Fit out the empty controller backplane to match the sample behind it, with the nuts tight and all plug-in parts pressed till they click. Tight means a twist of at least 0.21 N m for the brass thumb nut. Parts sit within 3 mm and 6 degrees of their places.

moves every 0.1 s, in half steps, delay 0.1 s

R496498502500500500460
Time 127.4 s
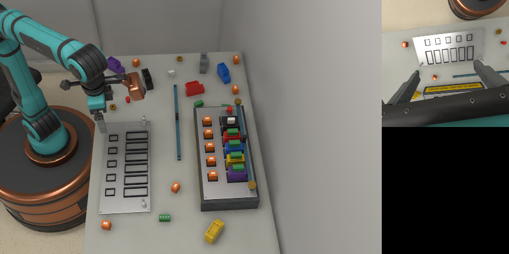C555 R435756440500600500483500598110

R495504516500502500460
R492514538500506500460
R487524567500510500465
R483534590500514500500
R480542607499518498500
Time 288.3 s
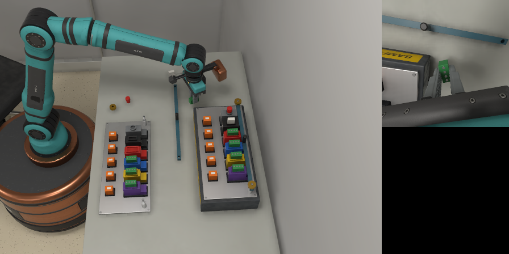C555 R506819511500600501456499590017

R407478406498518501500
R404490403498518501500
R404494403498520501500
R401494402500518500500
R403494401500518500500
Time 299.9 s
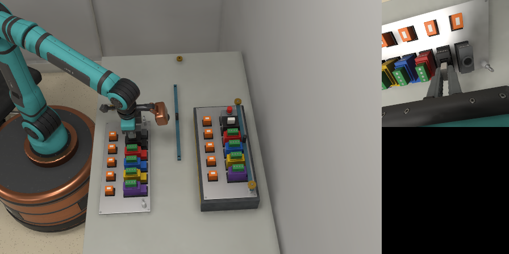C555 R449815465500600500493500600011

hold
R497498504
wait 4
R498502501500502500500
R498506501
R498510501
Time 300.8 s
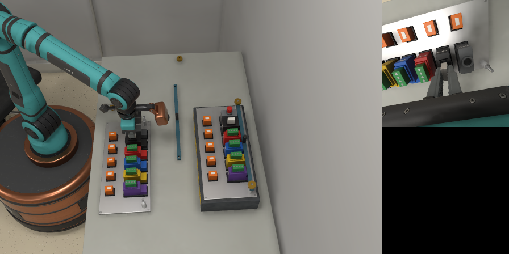C555 R449816465500600500494500600011

R498512501
R496512502
R496516502
R496520502
R498526501
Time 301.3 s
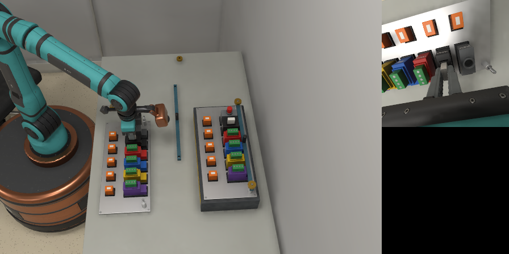C555 R449818465500600500494500600011

R498524501
hold
R498510501
R498504501
R498500501
R496496502
hold
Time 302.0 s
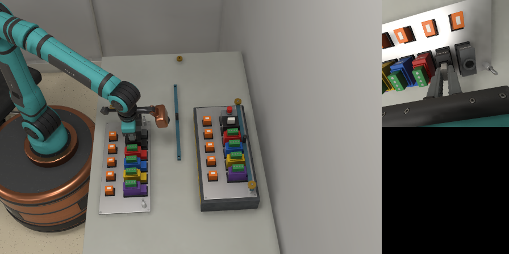C555 R449819465500600500494500600011

hold
hold
hold
R498496501500500500529
hold
hold
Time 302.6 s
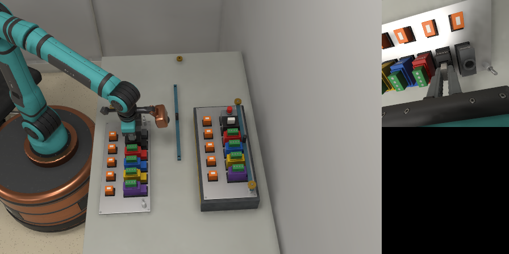C555 R449819465500600500494500600017

hold
R497484504
R497460508
R493446530
R485450564499498498500
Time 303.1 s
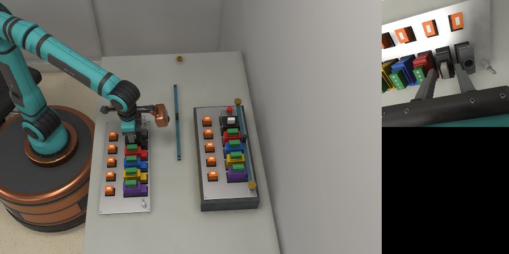C555 R449817465500600500494500600040

R480474598500496500500
R473502619500494500500
R473524628500494500500
R472536631500494500500
R473540633
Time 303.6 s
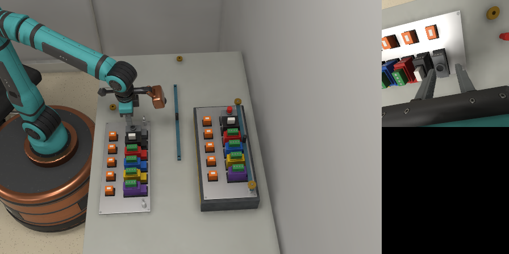C555 R445813484500600500492500600040

R473542633502496499500
R474542630502496499500
R474540625502494499500
R476538611
R478534594
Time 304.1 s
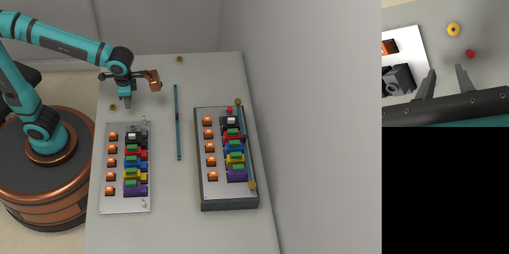C555 R440822511500600499488501599040

R485526568502498499500
R490516539
hold
hold
hold
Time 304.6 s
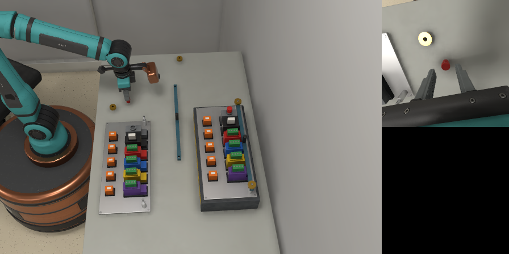C555 R437827524500600499486501599040

R498498501
R498500501
R500510500
R500524500501500502500
R500532500
R498536501
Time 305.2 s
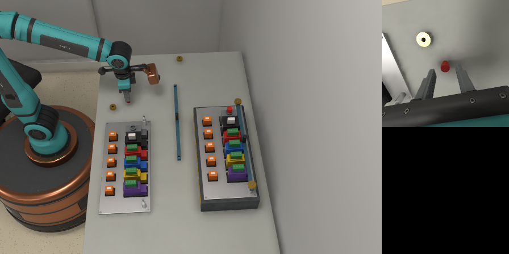C555 R437829524500600500486500599040

R498528501
R498520501
R498510501
hold
hold
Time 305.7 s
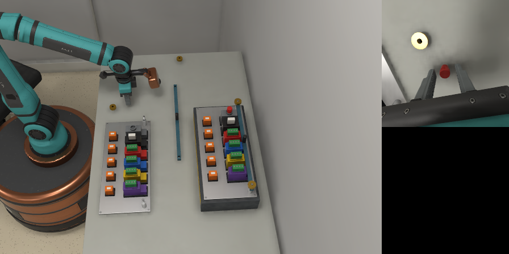C555 R438834524499600500486500599040

hold
R499498498500500500460
hold
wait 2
R498494501
R499476494
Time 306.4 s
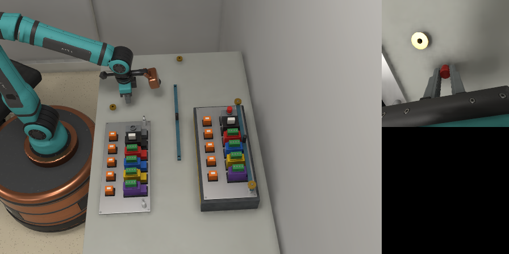C555 R438835524499600500486500599019

R503454483
R508440453499502498500
R515438423499504498500
R522440397500506500500
R524444384498506501500
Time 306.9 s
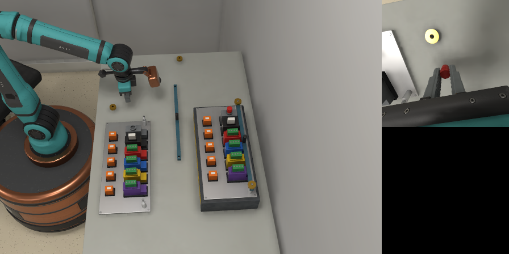C555 R439826518500600500487500599018

R526446379498506501500
R525448377
R525450377497506499500
R524458380
R522482397497504499500
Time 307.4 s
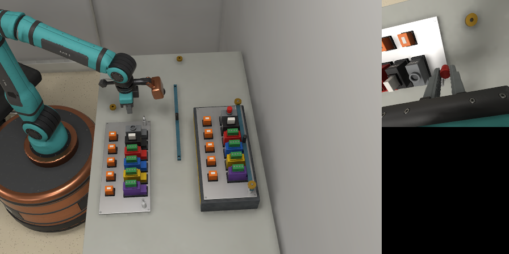C555 R445815493500600501491499600018

R516506418498504501500
R509514451
R503508476
hold
hold
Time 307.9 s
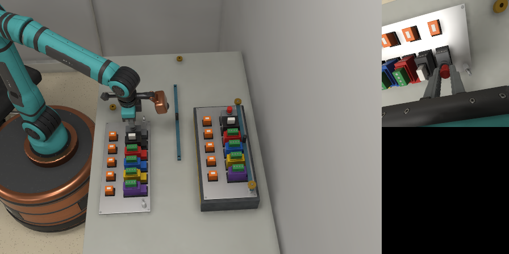C555 R448815477500600500494500600018

hold
R499504503
R499508503
R499512503
R498512501
R498514501
